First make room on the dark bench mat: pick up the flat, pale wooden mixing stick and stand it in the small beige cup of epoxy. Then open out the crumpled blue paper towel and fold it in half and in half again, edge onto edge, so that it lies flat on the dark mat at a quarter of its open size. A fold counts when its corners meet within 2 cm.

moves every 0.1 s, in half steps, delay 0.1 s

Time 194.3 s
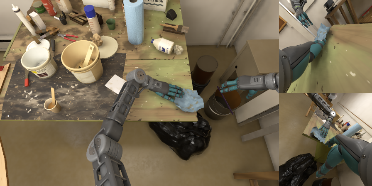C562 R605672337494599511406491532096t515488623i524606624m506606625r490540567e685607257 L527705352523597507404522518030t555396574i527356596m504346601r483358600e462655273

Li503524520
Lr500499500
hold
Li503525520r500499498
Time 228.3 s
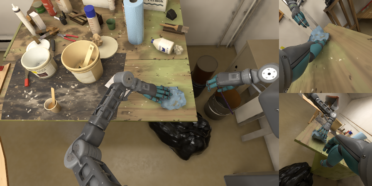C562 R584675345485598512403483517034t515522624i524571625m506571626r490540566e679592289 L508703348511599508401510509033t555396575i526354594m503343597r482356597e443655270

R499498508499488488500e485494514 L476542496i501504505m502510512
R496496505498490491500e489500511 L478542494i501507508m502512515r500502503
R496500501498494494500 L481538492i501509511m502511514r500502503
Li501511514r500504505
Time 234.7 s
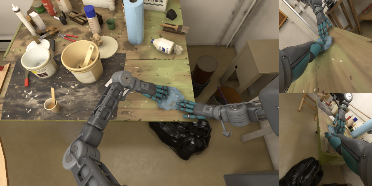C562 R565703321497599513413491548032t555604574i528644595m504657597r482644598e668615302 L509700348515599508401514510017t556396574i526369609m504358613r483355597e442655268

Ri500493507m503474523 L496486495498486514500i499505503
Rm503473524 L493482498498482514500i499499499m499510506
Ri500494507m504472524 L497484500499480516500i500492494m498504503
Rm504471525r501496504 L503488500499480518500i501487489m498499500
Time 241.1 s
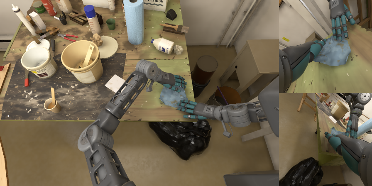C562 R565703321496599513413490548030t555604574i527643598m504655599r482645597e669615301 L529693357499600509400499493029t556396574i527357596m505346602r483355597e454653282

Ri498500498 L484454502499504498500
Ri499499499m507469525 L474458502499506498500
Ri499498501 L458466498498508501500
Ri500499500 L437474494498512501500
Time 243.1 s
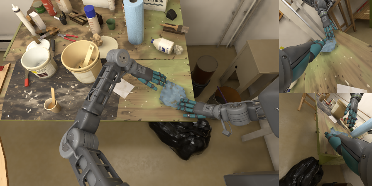C562 R564701322498599512413492549027t555604574i528641600m506651604r482645597e668613303 L502679356503600508401501513029t556396574i527357596m505346602r482355597e443644278

R530512497490496487500i499502497m503475518e500480500 L535516486499506496500
R540516496491496489500m501478516e516492488 L536516487499506496500
R542516498491496489500m500479516e525502480 L536516487499506496500
R542516498493496488500i500501499m498480515e519502482 L536516487498504494500
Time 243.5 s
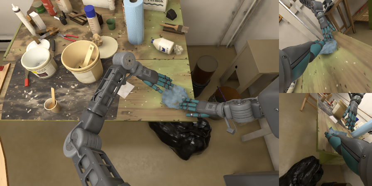C562 R569700322499599511411494545027t555604574i527643597m509649607r482645597e671611301 L509682354506600508402504518029t556396574i527357596m505346602r482355597e445647279

R540516499494496489500m497481514e515494486 L533514487498504494500
R536518500m497482514e508494491 L528512491499504496500
R530516499493498491500m497483514e505498494 L522510493500504497500
Rm497484513e495498504
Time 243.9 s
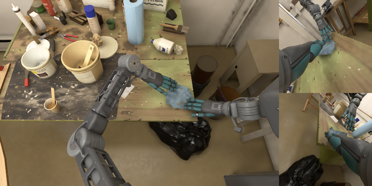C562 R575700322499599511409494542028t555604574i527643597m507650606r482645597e676611295 L515684352509599507402508520029t556396574i527357596m505346602r482355597e447649279

R512514499m497484513
Rm497484513
Rm497485513
Rm497486512
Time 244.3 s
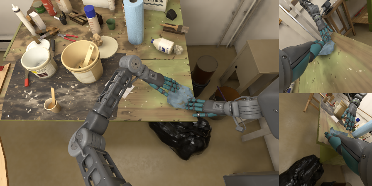C562 R576700322499599510409495541028t555604574i527643597m505650605r482645597e678612293 L516685351509599507403508521029t556396574i527357596m505346602r482355597e448650279

Rm497487512
Rm497487512 L501500502
R507514499495504491500m497487512 L501500504
Rm497487511
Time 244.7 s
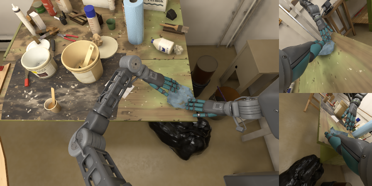C562 R576700322499599510409495541029t555604574i527643597m505652604r482645597e678611293 L516685351509599507403508521029t556396574i527357596m505346602r482355597e448650279

Rm497487511
hold
R504512499m497488511
hold
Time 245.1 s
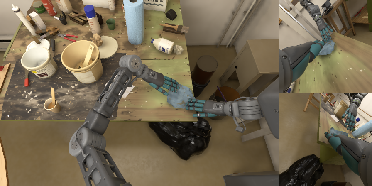C562 R576700322499599510409495541029t555604574i527643597m505652603r482645597e678612293 L516685352509599507403508521029t556396574i527357596m505346602r482355597e448650279

Rm497488511 L504504499
Rm497489511 L507510499500502500500
L513518500500504500500
L518522501500504500500
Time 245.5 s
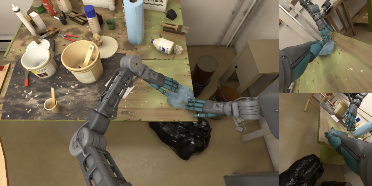C562 R576700322500599510409495541029t555604574i527643597m504653603r482645597e678612293 L517686352509599507403508522029t556396574i527357596m505346602r482355597e449650280

Rm497489511 L521524501500506500500
L520524502500506500500
L520526502500506500500
Rm498489511 L518526501
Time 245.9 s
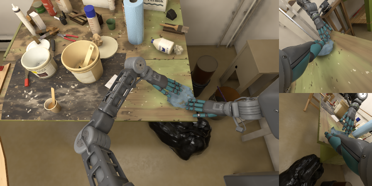C562 R576700322500599510409496541029t555604574i527643597m504653602r482645597e678612293 L521691352510599506404508526029t556396574i527357596m505346602r482355597e453652281

R503508500 L516526501500504500500
R501506502m498489510 L510522500
R498498504 L506520501
R494484505 L503520500
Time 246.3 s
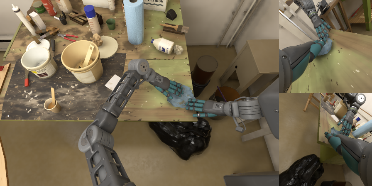C562 R576700322500600510409496542029t555604574i527643597m504652603r482645597e678612294 L523695352510599506404508528029t556396574i527357596m505346602r482355597e455653282

R495470504m499491508 L502522499
R501460502m500495505 L500522500
R506454501m502504497e512480486 L498520501e502498499
R510454500m502508492e523486477 L494520502
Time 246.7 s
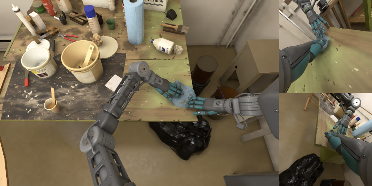C562 R576694323503600508409499542025t555604574i527643597m502643612r482645597e677608294 L524699352510599506404508528029t556396574i527357596m505346602r482355597e455654281

R520460510501498507500m502509491 L492520503
R532470525504494518500e543504444 L491524502
R542480538504492525500e548506435 L494522502m500502502
R543488542504492528500e537506443 L493524501i499501502m500504504
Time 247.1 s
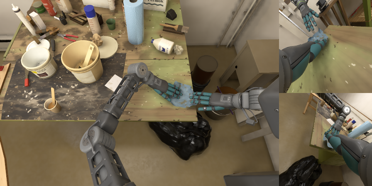C562 R580686326495599510409492540029t555604574i527643597m504653602r482645597e683606287 L522703353511599506404509528032t556396574i527355594m505343598r482355597e456655281

R540490542505494526500e528504455 L493524501m500506507e503498500
R536492540506494523500e522512463 L492526499i499504506m500507509e502504499
R534494537504494522500e519522465 L492528499i499506507m500509511r500501502
R533494535504494522500e514532469 L493528498i499507509m500511513
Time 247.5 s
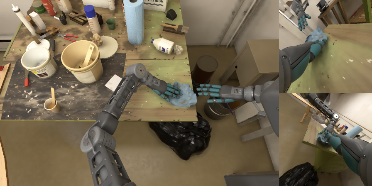C562 R587684334478597512410475535030t555604574i527643597m505653602r482645597e689608277 L522704354514599506405512528035t556396574i527351590m504340594r482353595e456655281

R534494534504494522500 L492530499i499509511m500513515r500503505
R533494533504494522500 L489534499i499508510m500514516r500504505
R527492528503494520500 L489534499i499510512m500516518r500504505
R512496516 L488534497m500517519r500505505
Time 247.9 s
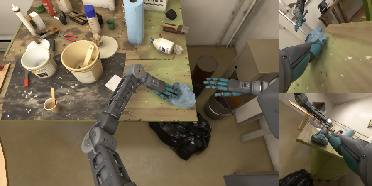C562 R594683341463592514413461531030t555604574i527643597m505653602r482645597e692614271 L522705354518598505405515528035t556396574i527351590m505340593r483353595e457656281

Li499511513m500518520
R499500498 Lm500519520
Li499512514m500520521r499504504
Li499513514m500521521r499505506
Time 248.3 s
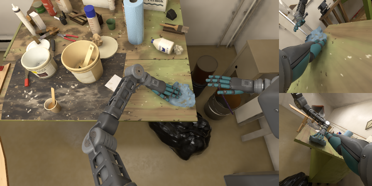C562 R595682342460591514414458529030t555604574i527643597m505653602r482645597e692615271 L522705354519598506406517529034t556396574i527352591m505341595r483354596e457657280

Rt509494503i498496505m500494506r500499501 Lm500522522r499504504
Rt522470519i494486515m499464522r501484513 Li499513514m500523523r499505505
Rt516440537i491475521m499414513r504433521 Li499513514m500524523r499504503
Rt484417545i491469521m502401471r507403490 Li499513514r500505504
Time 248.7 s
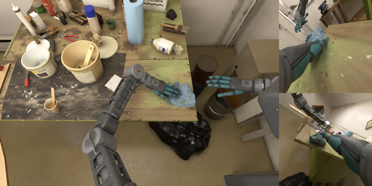C562 R595682342460591514414458529029t576577592i521630610m503611625r483620614e692615271 L522705354520598505406517529033t556396574i527353592m504342596r482355598e457657280

Rt445414532i494475513m503433450r507419455 Li499514515r500504503
Rt445440513 Li499515515r500502500
Rt468468500 Li499515516m500525522r499501499
Rt491488497r500499493 Li499516516m500526523r499499496
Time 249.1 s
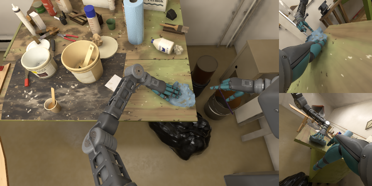C562 R595682342460591514414458529065t524495625i515606623m506544576r490540572e692615271 L522705354520598505406518529033t556396574i527353593m504343597r482355597e457657280

Rt494496498r500501496 Li499517517r500501499
Rr500501497 Li499518518m500526523r501502502
Li499519518m500527524r501501503
Li499520519
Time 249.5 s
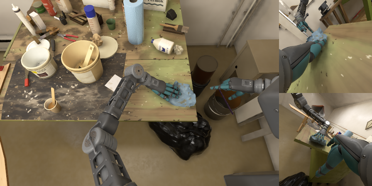C562 R595682342460591514414458529072t516488623i515605623m506544575r490540567e692615271 L522705354520598505406518529032t556396574i527354593m504343597r482356597e457657281

Rt499500500 Li498521519m500528524r501501503
Li498521520m500529524r501500501
Li498522520m500529525
hold
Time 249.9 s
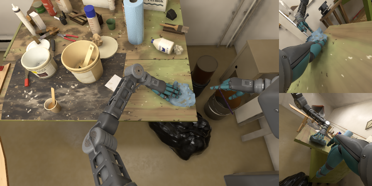C562 R595682342460591514414458529072t515488623i515605623m506544575r490540566e692615271 L522705354520598505406518529031t556396574i527354594m504344598r483355598e457657281

L485538497m500529524
Lm500530525
Li499522519
Lm501530524r499500499
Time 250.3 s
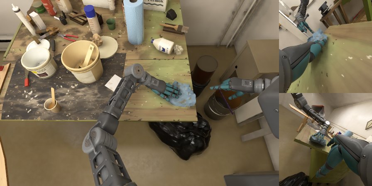C562 R595682342460591514414458529072t515488623i515605623m506544575r490540566e692615271 L522705354521598505406519529031t556396574i527355595m504345600r483355598e457657281

Li499523519
Lm501530524
R498502497 Li498523519m500530524
hold
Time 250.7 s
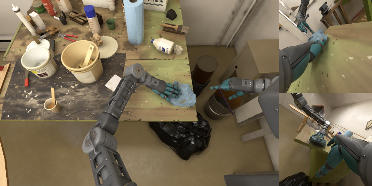C562 R595682342460591514414458529072t515488623i515605623m506544575r490540566e692615271 L522704354521598505406519529030t556396574i527356596m505346601r482355597e457657281

hold
hold
hold
hold
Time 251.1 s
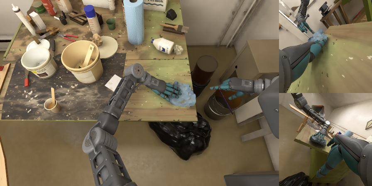C562 R595682342460591514414458529072t515488623i515605623m506544575r490540566e692616271 L522704354521598505406519529030t556396574i527356596m504346601r482355597e457657281

Li498523519
hold
hold
hold
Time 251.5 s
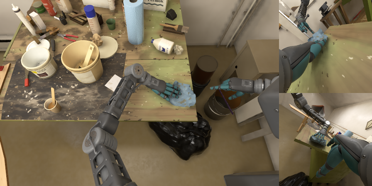C562 R595682342460591514414458529072t515488623i515605623m506544575r490540566e692616271 L522704354521598505406519529030t556396574i527356597m504346601r482355597e457657281

hold
hold
hold
hold
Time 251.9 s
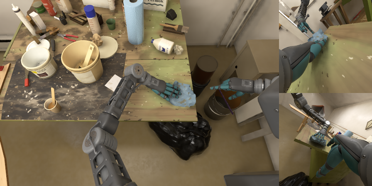C562 R595682342460591514414458529072t515488623i515605623m506544575r490540566e692616271 L522704354521598505406519529030t556396574i527356597m504346601r482355597e457657281

hold
Li498524519
hold
hold
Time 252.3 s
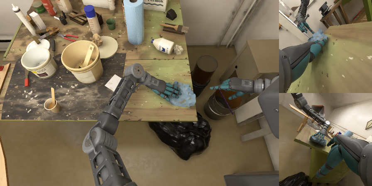C562 R595682342460591514414458529072t515488623i515605623m506544575r490540566e692616271 L522704354521598505406519529030t556396574i527356597m504346601r482355597e457657281

hold
hold
hold
hold
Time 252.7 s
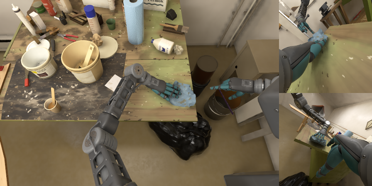C562 R595682342460591514414458529072t515488623i515605623m506544575r490540566e692616271 L523704354521598504406519529030t556396574i527357597m504346601r482355597e457657281

hold
Lm501530523
hold
hold
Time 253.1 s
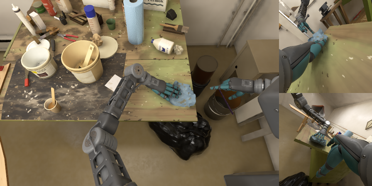C562 R595682342460591514414458529072t515488623i515605623m506544575r490540566e692616271 L523704354521598504406519529030t556396574i527357597m504346601r482355597e457657281

hold
hold
hold
Li497523518
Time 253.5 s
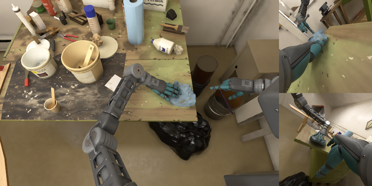C562 R595682342460591514414458529072t515488623i515605623m506544575r490540566e692616271 L523704354521598504406519529029t556396574i527357597m504346601r482355597e457657281

hold
hold
hold
hold
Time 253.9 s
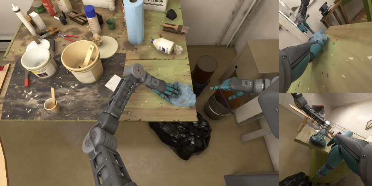C562 R595682342460591514414458529072t515488623i515605623m506544575r490540566e692615271 L523704354521598504406519529029t556396574i527357597m504346601r482355597e457657281

hold
hold
hold
hold
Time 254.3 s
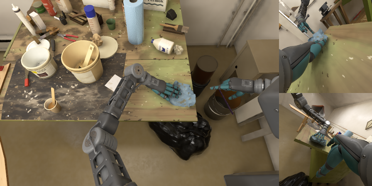C562 R595682342460591514414458529072t515488623i515605623m506544575r490540566e692615271 L523704354521598504406519529029t556396574i527357597m504346601r482355597e457657281

Li498522518
hold
hold
hold
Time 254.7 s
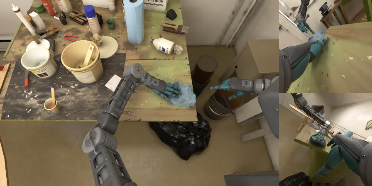C562 R595682342460591514414458529072t515488623i515605623m506544575r490540566e692616271 L522704354521598504406519529029t556396574i527357597m504346601r482355597e457657281

hold
hold
hold
hold
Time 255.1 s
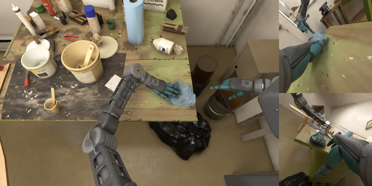C562 R595682342460591514414458529072t515488623i515605623m506544575r490540566e692615271 L522704354521598504406519529029t556396574i527357597m504346601r482355597e457657281

hold
hold
hold
hold
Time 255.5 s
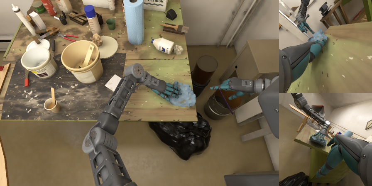C562 R595682342460591514414458529072t515488623i515605623m506544575r490540566e692615271 L522704354521598504406519529029t556396574i527357597m504346601r482355597e457657281

hold
hold
Li497521518
hold
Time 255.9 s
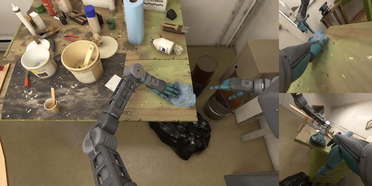C562 R595682342460591514414458529072t515488623i515605623m506544575r490540566e692615271 L522704354521598504406519529029t556396574i527357597m504346601r482355597e457657281

hold
hold
Li498521518
hold
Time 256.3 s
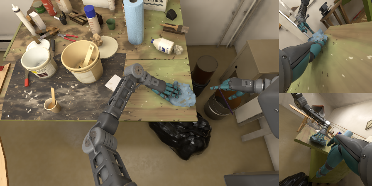C562 R595682342460591514414458529072t515488623i515605623m506544575r490540566e692615271 L522704354521598505406519529030t556396574i527356597m504346601r482355597e457657281

hold
Li498521517
Li498520517
hold
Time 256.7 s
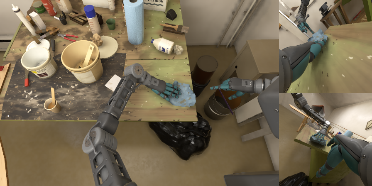C562 R595682342460591514414458529072t515488623i515605623m506544575r490540566e692615271 L522704354521598505406519529029t556396574i527357597m504346601r482355597e457657281

Li498521517
hold
hold
Lm502529523
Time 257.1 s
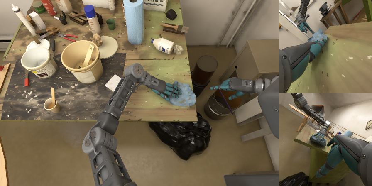C562 R595682342460591514414458529072t515488623i515605623m506544575r490540566e692615271 L522704354521598505406519529029t556396574i527357597m504346601r482355597e457657281

hold
hold
hold
hold
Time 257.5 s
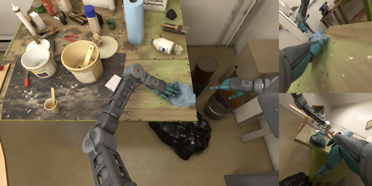C562 R595682342460591514414458529072t515488623i515605623m506544575r490540566e692615271 L522704354521598505406519529029t556396574i527357597m504346601r482355597e457657281

hold
hold
hold
hold
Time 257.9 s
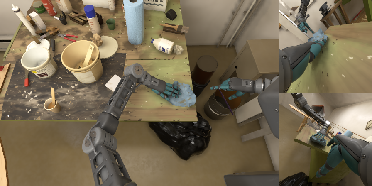C562 R595682342460591514414458529072t515488623i515605623m506544575r490540566e692615271 L522704354521598505406519529029t556396574i527357597m505346601r482355597e457657281

hold
hold
R490494503499496493500t500504502i500497502
R481488508499490486500t500507502i500493502 Li497520517
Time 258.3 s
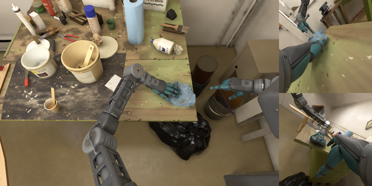C562 R595682342460591514414458529072t515488623i515605623m506544575r490540566e692615271 L522704354521598505406519529029t556396574i527357597m504346601r482355597e457657281

R468480515498484478500 Lm501529522
R464480515498480474500t500507501i500492501
R462476517496478472500t500505500
R462476517497480470500t500504500i500495500
